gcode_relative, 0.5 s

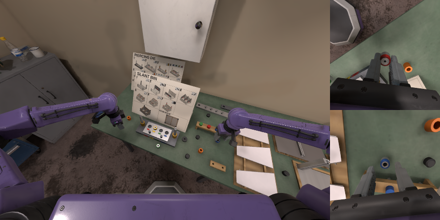R 398 -323 59, 0 0 -100, 4 100 0, 44. L 465 266 88, 0 1 -100, 91 42 1, 22. Base. Head 0 52. Camera 125 1 672, 62 0 -79, 0 -100 0

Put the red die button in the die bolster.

T2 G91 G1 X3.6 Y-107.3 Z13.0 A-0.1 B-0.1 C-10.5 S0.0
